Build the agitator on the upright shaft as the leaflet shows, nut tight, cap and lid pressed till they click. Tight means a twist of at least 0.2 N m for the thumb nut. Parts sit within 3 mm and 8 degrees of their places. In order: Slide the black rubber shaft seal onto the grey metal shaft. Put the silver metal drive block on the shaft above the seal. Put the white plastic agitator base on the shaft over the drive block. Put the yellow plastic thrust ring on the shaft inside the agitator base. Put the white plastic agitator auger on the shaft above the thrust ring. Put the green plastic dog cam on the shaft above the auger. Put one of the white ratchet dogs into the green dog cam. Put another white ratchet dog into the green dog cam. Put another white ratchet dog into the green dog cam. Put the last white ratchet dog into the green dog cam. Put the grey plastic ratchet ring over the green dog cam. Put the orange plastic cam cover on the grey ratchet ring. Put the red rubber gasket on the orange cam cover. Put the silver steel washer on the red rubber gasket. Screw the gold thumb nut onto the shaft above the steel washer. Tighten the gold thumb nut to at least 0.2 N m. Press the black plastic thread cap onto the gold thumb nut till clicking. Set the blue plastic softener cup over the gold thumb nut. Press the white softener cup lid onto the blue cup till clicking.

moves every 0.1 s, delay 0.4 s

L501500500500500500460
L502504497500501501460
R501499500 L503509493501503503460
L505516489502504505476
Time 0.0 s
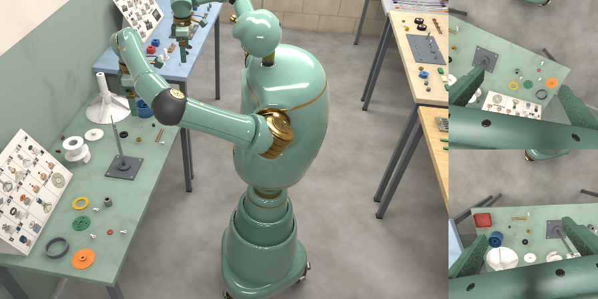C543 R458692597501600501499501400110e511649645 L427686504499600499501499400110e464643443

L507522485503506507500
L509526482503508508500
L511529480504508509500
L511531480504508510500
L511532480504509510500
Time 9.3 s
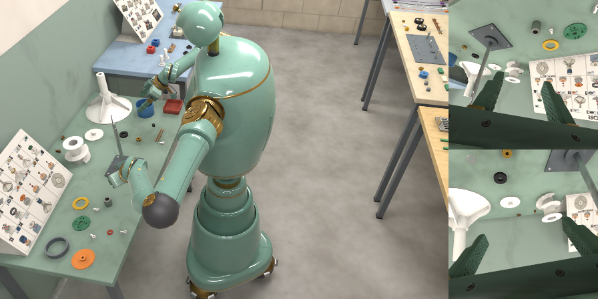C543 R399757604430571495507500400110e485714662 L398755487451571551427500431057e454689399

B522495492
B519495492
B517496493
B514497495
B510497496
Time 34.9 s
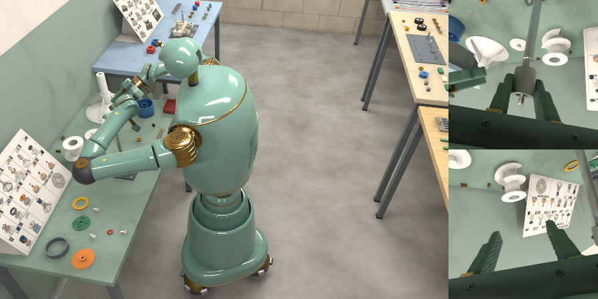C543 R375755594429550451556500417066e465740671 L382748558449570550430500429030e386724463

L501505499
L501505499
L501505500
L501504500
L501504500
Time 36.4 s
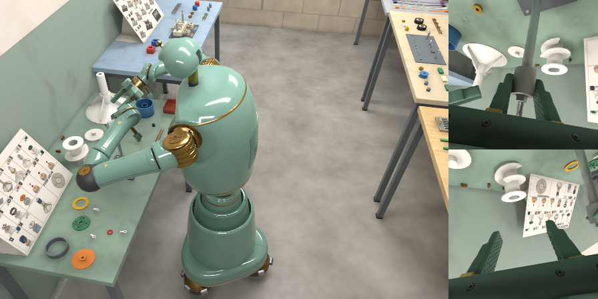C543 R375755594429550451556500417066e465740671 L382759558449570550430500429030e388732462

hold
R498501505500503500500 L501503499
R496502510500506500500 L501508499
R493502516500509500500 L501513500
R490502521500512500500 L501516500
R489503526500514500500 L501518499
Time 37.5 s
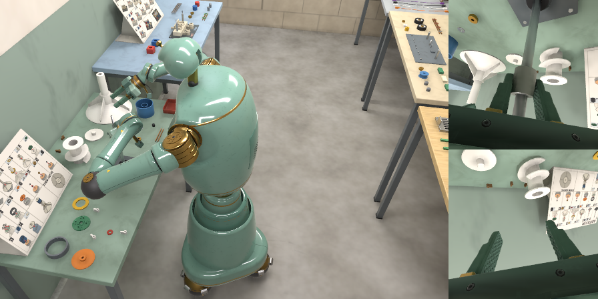C543 R369757607419550470534499406066e467741671 L382771558449570550430500429030e391741461

R489504530500516500500 L501521499
R488504530500516500500 L501522499
R489505530500516500500 L501521499
R490505530500517500500 L500521499
R490504530501517500500 L500522499e505508499
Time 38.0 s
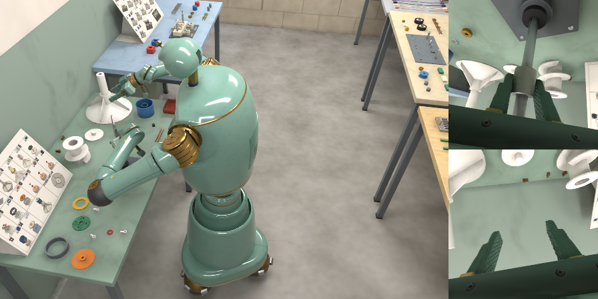C543 R362760623414551496504500400066e466745670 L382784558449570550430500429030e394749459

R489503529501516501500 L500521500e504507500
R489504528500516501500 L501519500
R491505527500516500500e487506492 L502516500
R492504525500515500500 L502513499
R493503523501513500500 L501511499
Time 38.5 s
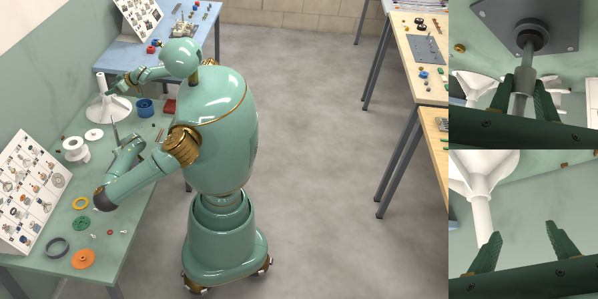C543 R356762638416551521476500403066e463749667 L381795558449570550430500429030e397753459

R494502519501511500500 L501508500
R496502515500509500500 L501506500
R497501511500507500500 L501504499
R497501509500505500500 L501503499
R498500507500504500500
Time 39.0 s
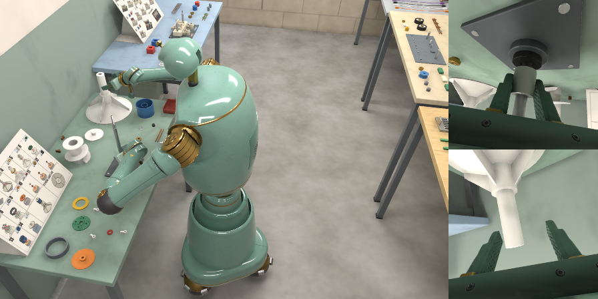C543 R351765653426550544449500414066e455753662 L382804558449570550430500429030e400758459

R499500506500503500500
hold
hold
hold
hold
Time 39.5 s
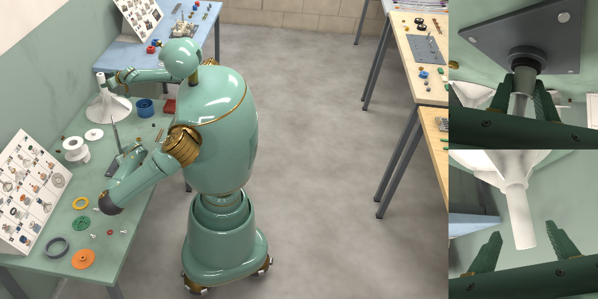C543 R349766658430551551441500419066e453754660 L382806558449570550430500429030e400759459

R498500502 L501500499500500500540
R495501505 L501499499500500500540
R491501507 L504494496500500500537
R488502509 L508488492
R487502511 L512482487
R486501512 L514478484500499500500e500491487
R487502511 L513476480500498500500
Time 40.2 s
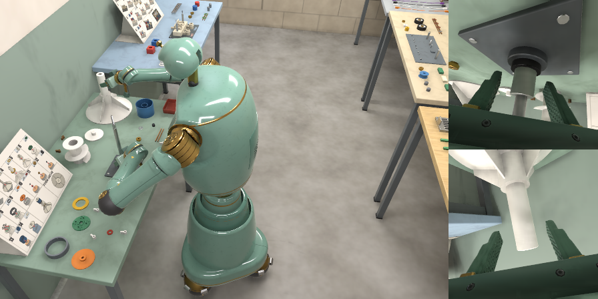C543 R347766660431551551441500419066e451754659 L382805557449570550430500429073e401758458

R488502510 L507479475500495501500
R491502508 L493489472500490501500
R493501506 L479499472500487501500
R494501504 L472505472500485502500e507497485
R495501503 L471507471501484502500e507497486
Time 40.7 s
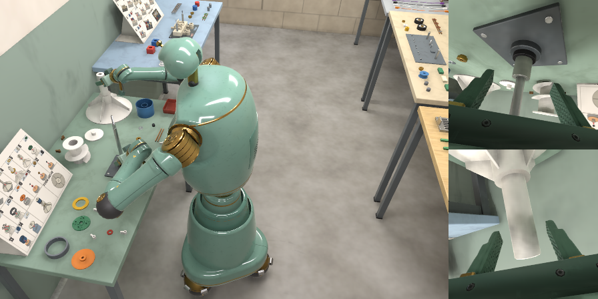C543 R340768666431551551441500420066e447752658 L388795550449570550431500428085e401755452

R497500503 L473506471501484502500e507498487
R498499503 L474505471501485502500e507499489
L474505471500485502500e506499490
L474507470500485502500e505500492
Re500498501 L474507471501485502500e505500493
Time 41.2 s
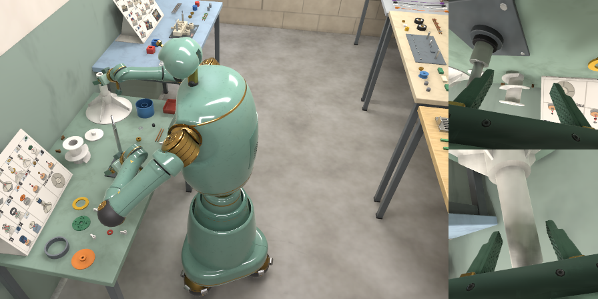C543 R336769669431551551441500419066e445752656 L378795534436568536450499413085e405753442

L473506472501485502500e504500496
L473506472500485502500e502500498
L475507473500486501500e502500498
L479510479500491501500e501500499
L484513486500496501500
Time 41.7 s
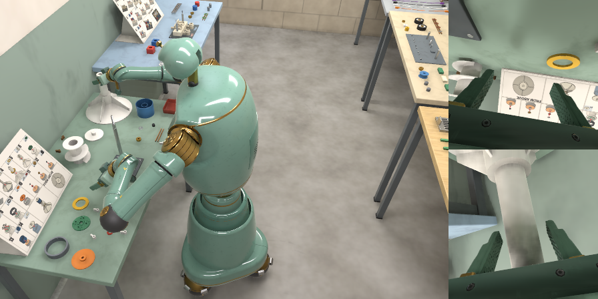C543 R335769670431551551441500419066e444751657 L361799517426565515480500402085e409753437

L488513491
L491511494
L493508495
L495506496
L496505497
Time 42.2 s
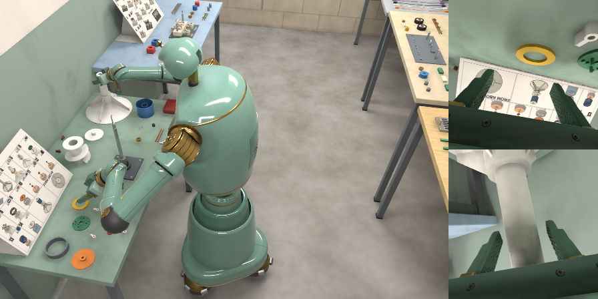C543 R335769670431551551441500419066e444751657 L349805506423564502497500400085e410753436

L498504499
L499502499
hold
hold
hold
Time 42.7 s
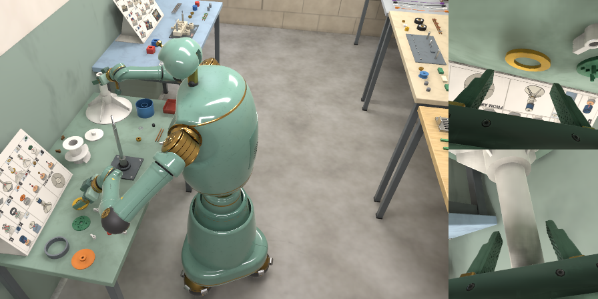C543 R335769670431551551441500419066e444751657 L346809504423564502497500400085e410753436

L500501501
L500504501
L500506500
L501507500
L500507500
L500506499
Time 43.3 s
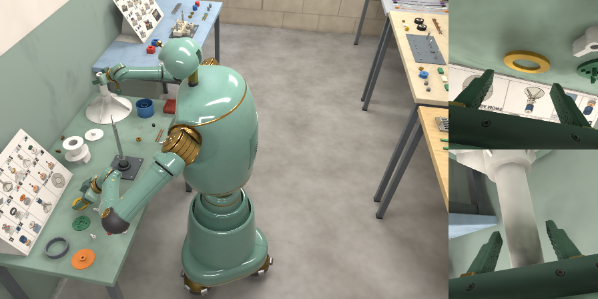C543 R335769670431551551441500419066e444751657 L345810503423564502497500400085e410753436

L500504499
L499503500
L499503500
hold
hold
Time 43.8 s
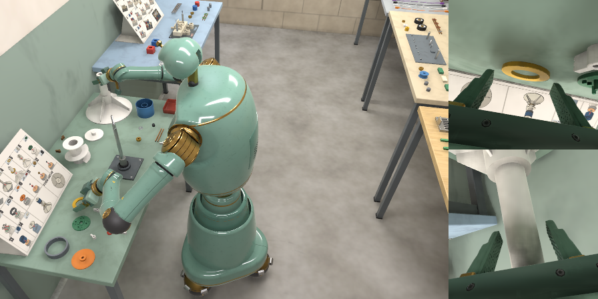C543 R335769670431551551441500419066e444751657 L345813503423564502497500400085e410755437

hold
L501500500
L501501500
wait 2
R500500500500501500460 L501501500500500500460
R500500500500501500460 L501501500500500500460
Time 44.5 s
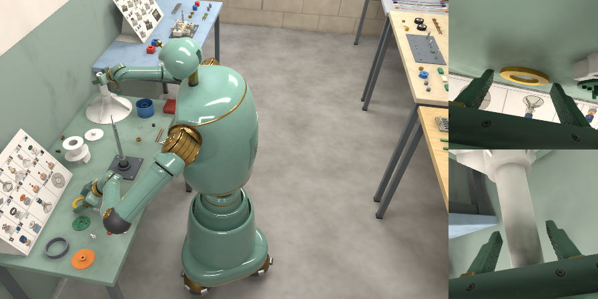C543 R335769670431551551441500419066e444751657 L345815503423564502497500400085e410755438

R501499500500500500460 L501501500500500499460
R500499500500500500461 L500501500500500499490
L500501500500500500490
L500501500500500500490
hold
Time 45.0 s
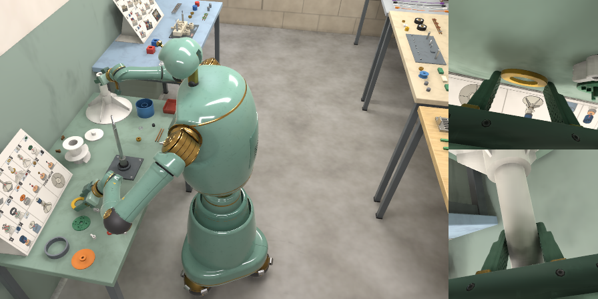C543 R335769670431551552440500420039e444751656 L345815503423563502497500400064e411756437

hold
hold
hold
L500501500500500500514
L500501500500500500512
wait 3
L498501500
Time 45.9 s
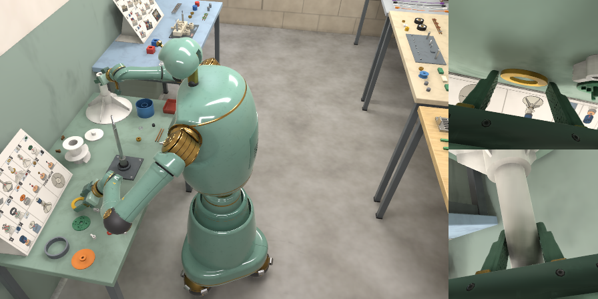C543 R335769670431551551440500420039e444751656 L345815503423563502497500400077e411755437

L497501500
L495501500
hold
hold
hold
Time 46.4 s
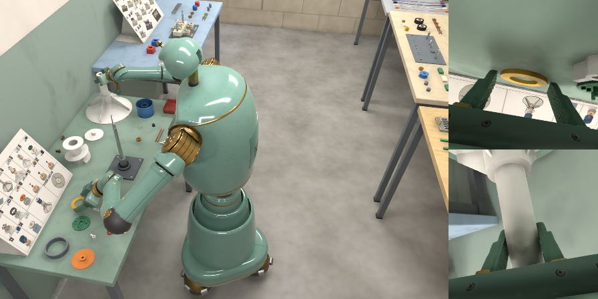C543 R335769670431551552440500420039e444751656 L345815503423564502497500400076e411756437

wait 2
L497502500
L496502500e497498502
Le497498502
L497503499
R500499499
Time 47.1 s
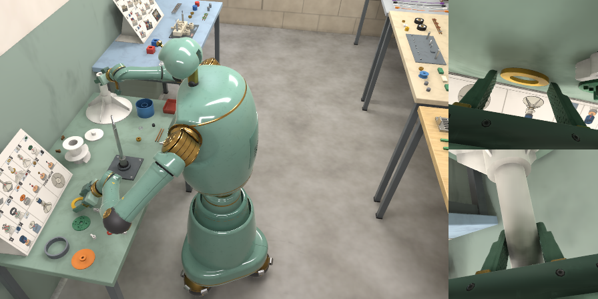C543 R335769670431551552440500420039e444751656 L344815503423564502497500400076e410755438

hold
L498503499500500500496
hold
L498503499500500500496
hold
L498503499500500500496
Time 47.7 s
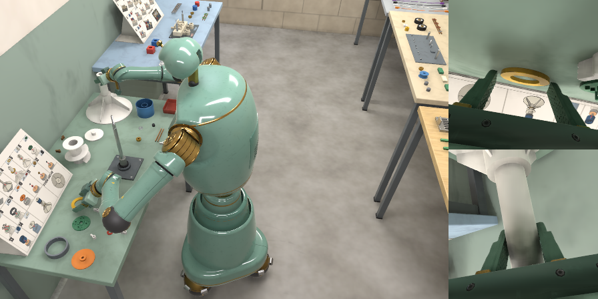C543 R335769670431551552440500420039e444751656 L344815503423564502497500400075e410755438

hold
L498503499500500500496
hold
L499503499500500499496
hold
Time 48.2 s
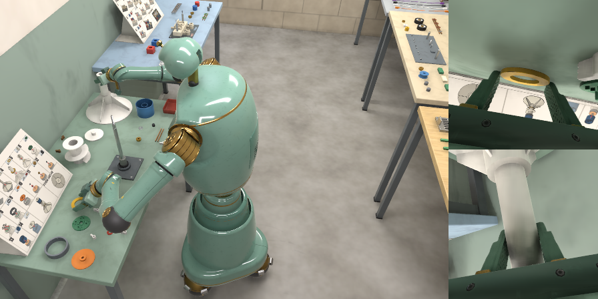C543 R335769670431551552440500420039e444751656 L343815503423563502497500400067e410755438

hold
hold
R500497500 L499501500
R500495500 L499499500
R500490500 L499497500
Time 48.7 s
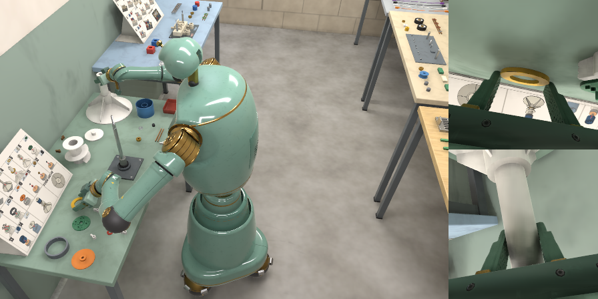C543 R335769670431551552440500420039e444751656 L343815503423564502497500400064e410755438

R501486500 L500493500
R501483499 L501491500500500501500
R501481499 L501491500
R501482499 L501491500
R501484500 L501491500
R501490500 L501494500
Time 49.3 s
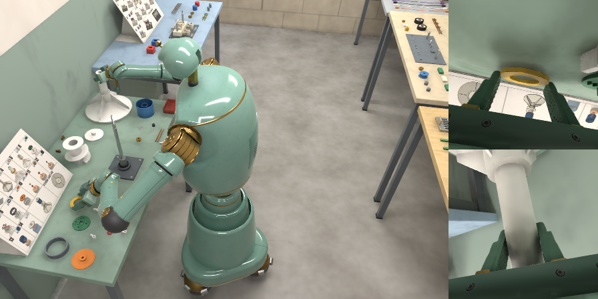C543 R335764670431551552440500420039e443750657 L343813503423564502497500400064e409754438

hold
L501500499
hold
hold
hold
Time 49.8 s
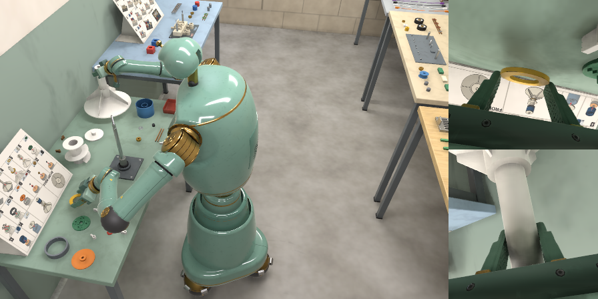C543 R335759670431551551440500420039e442748657 L343810504423564502497500400064e409753437

L502499500
L503498500
L503498499
hold
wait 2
R501491499 L500494500
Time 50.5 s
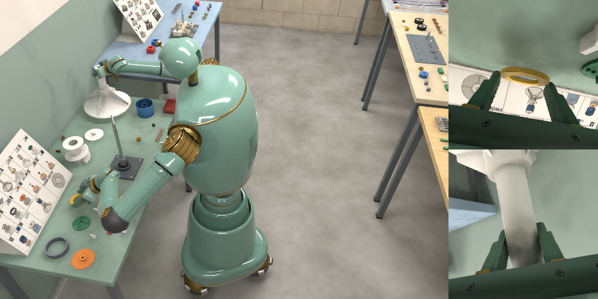C543 R335759670431551551440500420039e443748657 L344810504423564502497500400064e410753437

R501484499e498492503 L500489500
R501475499501499501500 L501484499500501500500
R502470497 L502480499500503500500e498487492
R504466491500496501500 L503476499500507500500
R506466484500493501500 L504475497500511500500
R508467479500491501500 L505476496500512500500
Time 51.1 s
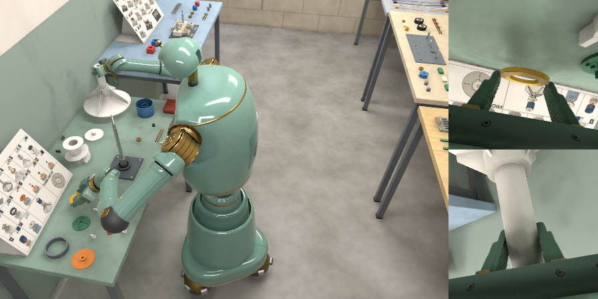C543 R335756670431551551440500420039e442746658 L343807503423564502497500400064e409752436

R509469476500489501500 L505478496500513500500
R509470475500488501500 L506480497500514500500
R509470474500488501500 L506480498501514500500
R510470474500489501500 L507479497501513500500
R509470474500489501500 L508479496500513500500
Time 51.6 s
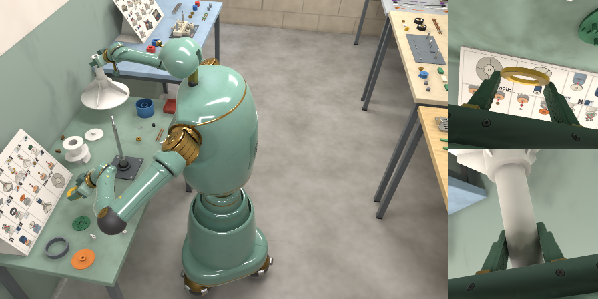C543 R337739664426551544448500414039e441741660 L345795502424564513482500402064e411743428

R509470474500488501500e499486504 L507480496500513500500
R510469473500488501500 L507479497500513500500
R511470473501488501500 L507479497500514500500
R511471473500488501500 L506479496500514500500
R511474471500488501500 L506480496500513500500
